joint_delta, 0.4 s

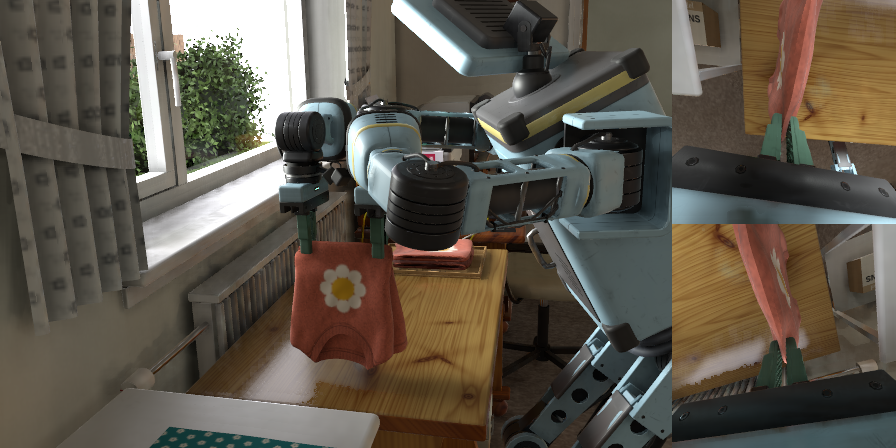R joints 124 -8 -87 59 95 -95 -93, 534 93 244, -1 1 -100, 34 94 0, 8. L joints 117 38 -77 122 96 -101 64, 405 136 245, 1 0 -100, -35 -93 0, 8. Torso joints 396. Base. Camera 409 1270 586, 6 -97 -25, -100 -5 -5

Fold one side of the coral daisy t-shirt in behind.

R503499502497502496498497 L510500497498509501500498
